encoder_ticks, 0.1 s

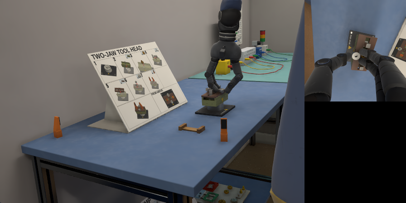R joints 118 47 -121 111 -68 11 119, 754 -288 953, 10 6 -99, 83 54 12, 20, tips 0 -22 177, 15 20 178, -15 21 178. Torso joints 629. Camera -172 577 1233, 83 -50 -25, -53 -85 -7
3396,2577,670,3306,1269,2168,3400,20,0,-22,177,15,20,178,-15,21,178,629

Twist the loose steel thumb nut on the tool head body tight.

3395,2577,670,3305,1269,2167,3400,15,0,-17,177,15,16,178,-15,16,178,629
